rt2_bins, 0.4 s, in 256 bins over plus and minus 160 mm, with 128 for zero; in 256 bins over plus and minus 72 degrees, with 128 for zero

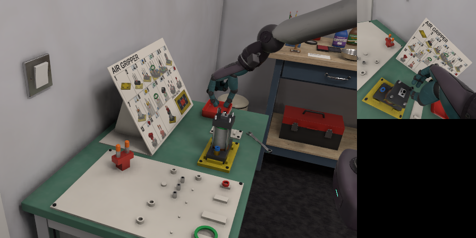R 511 -61 168, -1 0 -100, 100 -1 -1, 14, tips 15 32 124, 24 61 125, 6 62 126, -10 40 66, -21 39 59. Base. Camera 344 881 588, 27 -85 -46, -94 -33 6

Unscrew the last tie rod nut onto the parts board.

0 129 129 128 128 127 88 218 128 128 128 128 128 128 128 128 128 128 128 128 128 128 128 128 128 128
